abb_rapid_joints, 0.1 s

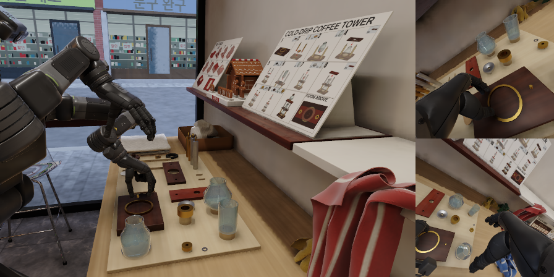R joints 109 29 -70 117 -105 106 -99, 432 -67 1090, 0 0 -100, 100 0 0, 96, tips 15 -12 123, 21 106 124, 4 106 125, -13 107 122, -28 104 102. L joints 86 35 -98 131 38 -98 118, 409 97 839, 5 -8 -100, -94 -33 -2, 42, tips 15 -20 127, 26 -76 129, 8 -77 128, -10 -40 63, -21 -39 57. Torso joints 236. Base. Camera 642 -770 1281, 0 96 -27, 100 1 2
T_ROB_R: MoveAbsJ [108.8,29.4,-70.1,116.6,-105.4,105.6,-98.6], vmax, fine, tool0;
T_ROB_R: g_MoveTo 96.0;
T_ROB_R: Set_thumb [15.0,-12.0,123.1];
T_ROB_R: Set_index [21.1,105.6,124.2];
T_ROB_R: Set_middle [4.0,106.2,125.3];
T_ROB_R: Set_ring [-12.5,106.7,121.6];
T_ROB_R: Set_little [-28.2,104.4,102.2];
T_ROB_L: MoveAbsJ [85.8,34.9,-98.5,130.9,38.5,-97.9,117.7], vmax, fine, tool0;
T_ROB_L: g_MoveTo 41.6;
T_ROB_L: Set_thumb [14.8,-19.8,127.0];
T_ROB_L: Set_index [26.2,-75.5,128.6];
T_ROB_L: Set_middle [8.1,-77.3,128.4];
T_ROB_L: Set_ring [-9.5,-40.4,62.8];
T_ROB_L: Set_little [-21.3,-39.3,56.6];
Set_torso [236.2];
Set_base [0.0,0.0,0.0];

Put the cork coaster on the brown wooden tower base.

T_ROB_R: MoveAbsJ [108.9,29.4,-70.1,116.6,-105.3,105.7,-98.5], vmax, fine, tool0;
T_ROB_L: MoveAbsJ [85.7,53.6,-98.7,138.3,33.4,-82.2,114.3], vmax, fine, tool0;
T_ROB_L: g_MoveTo 85.1;
T_ROB_L: Set_thumb [14.7,4.2,124.3];
T_ROB_L: Set_index [24.7,-96.8,125.9];
T_ROB_L: Set_middle [6.4,-96.1,125.4];
T_ROB_L: Set_ring [-9.5,-40.9,65.2];
T_ROB_L: Set_little [-21.3,-39.3,58.4];
Set_base [0.1,-0.1,0.0];
